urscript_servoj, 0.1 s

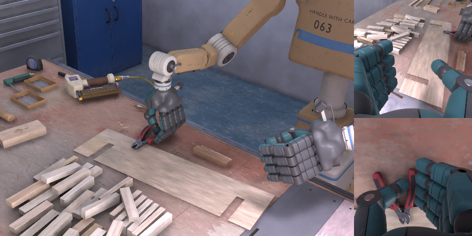R joints 28 28 74 -153 101 88, 553 -399 28, 0 0 -100, -5 100 0, 11, tips 0 -21 180, 43 16 183, 14 16 183, -14 16 183, -43 16 183. L joints 32 21 80 77 -70 33, 677 106 232, 42 -82 -39, -89 -45 0, 72, tips 0 51 181, 43 -47 184, 14 -47 184, -14 -47 184, -43 -47 184. Torso joints 575. Camera 1590 529 886, -67 -55 -50, -65 76 3
servoj([0.4843, 0.4827, 1.2935, -2.6674, 1.7691, 1.5359]) # right
rq_move(237) # right
set_thumb([0.000, -0.021, 0.180]) # right
set_index([0.043, 0.016, 0.183]) # right
set_middle([0.014, 0.016, 0.183]) # right
set_ring([-0.014, 0.016, 0.183]) # right
set_little([-0.043, 0.016, 0.183]) # right
servoj([0.5540, 0.3624, 1.3928, 1.3384, -1.2291, 0.5815]) # left
rq_move(137) # left
set_thumb([0.000, 0.051, 0.181]) # left
set_index([0.043, -0.047, 0.184]) # left
set_middle([0.014, -0.047, 0.184]) # left
set_ring([-0.014, -0.047, 0.184]) # left
set_little([-0.043, -0.047, 0.184]) # left
set_torso([0.575])

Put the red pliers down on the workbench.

servoj([0.4756, 0.4870, 1.3082, -2.6637, 1.7738, 1.5395]) # right
rq_move(255) # right
set_thumb([0.000, 0.000, 0.171]) # right
set_index([0.043, 0.007, 0.179]) # right
set_middle([0.014, 0.007, 0.179]) # right
set_ring([-0.014, 0.007, 0.179]) # right
set_little([-0.043, 0.007, 0.180]) # right
rq_move(136) # left
set_index([0.043, -0.048, 0.184]) # left
set_middle([0.014, -0.048, 0.184]) # left
set_ring([-0.014, -0.048, 0.184]) # left
set_little([-0.043, -0.048, 0.184]) # left
